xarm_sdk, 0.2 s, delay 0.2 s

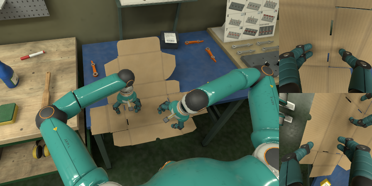R 380 -51 936, 32 16 -94, 84 41 35, 64, tips 0 -41 145, 12 40 146, -12 39 147. L 503 109 869, 1 0 -100, -1 100 0, 70, tips 0 45 145, 12 -43 146, -12 -43 146. Base. Camera 23 181 1608, 60 -17 -78, -23 -97 3
right.set_servo_cartesian([380.3, -51.2, 935.5, 159.4, -0.2, 116.0])
right.set_gripper_position(429)
right.move_thumb(0.0, -41.1, 145.3)
right.move_index(11.5, 39.9, 146.4)
right.move_middle(-11.5, 39.5, 146.8)
left.set_servo_cartesian([502.8, 109.2, 868.6, -179.8, 0.5, -179.7])
left.set_gripper_position(474)
left.move_thumb(0.0, 44.7, 145.3)
left.move_index(11.5, -42.9, 145.7)
left.move_middle(-11.5, -42.5, 145.9)
base.move(0.0, 0.0, 0.0)

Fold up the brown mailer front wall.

right.set_servo_cartesian([339.1, -25.6, 886.0, 158.5, -0.1, 92.0])
right.set_gripper_position(430)
right.move_thumb(0.0, -41.4, 145.3)
right.move_index(11.5, 40.2, 146.7)
right.move_middle(-11.5, 40.0, 146.7)
left.set_servo_cartesian([502.5, 110.5, 856.8, -181.0, 0.3, -179.6])
left.set_gripper_position(521)
left.move_thumb(0.0, 46.2, 145.7)
left.move_index(11.5, -47.6, 147.9)
left.move_middle(-11.5, -48.1, 148.0)
base.move(0.2, 0.0, 0.0)
